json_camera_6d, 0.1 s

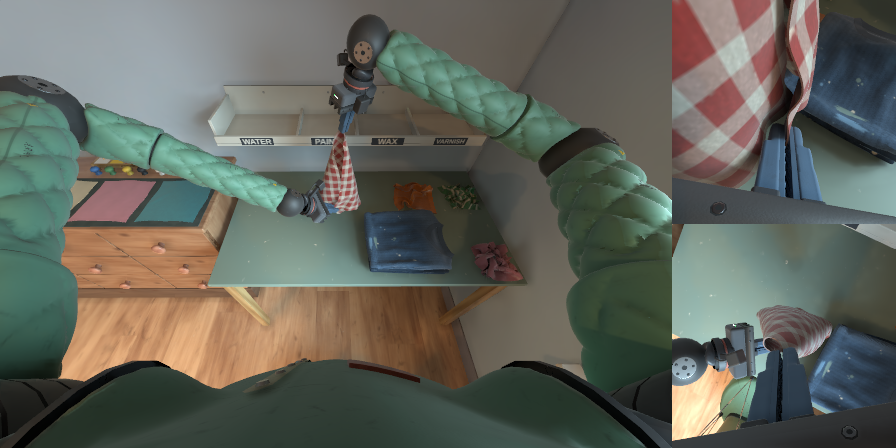R 22 -276 639, -21 44 87, 78 -47 42, 1. L -6 -57 848, 66 4 75, 42 81 -41, 2. Base. Head 0 52. Camera 1621, 0 -61 -79
{"right": {"position": [0.022, -0.276, 0.639], "rotation": [-0.596, -0.765, 0.244, 0.776, -0.470, 0.421], "gripper": 0.001}, "left": {"position": [-0.006, -0.057, 0.848], "rotation": [0.621, -0.588, -0.519, 0.419, 0.808, -0.413], "gripper": 0.002}, "base": [0.000, 0.000, 0.000], "head": [0.000, 0.906]}

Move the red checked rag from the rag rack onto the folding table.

{"right": {"position": [0.022, -0.278, 0.641], "rotation": [-0.522, -0.805, 0.282, 0.826, -0.396, 0.401], "gripper": 0.001}, "left": {"position": [-0.021, -0.064, 0.847], "rotation": [0.671, -0.560, -0.487, 0.453, 0.828, -0.330], "gripper": 0.000}, "base": [0.000, 0.000, 0.000], "head": [0.001, 0.905]}
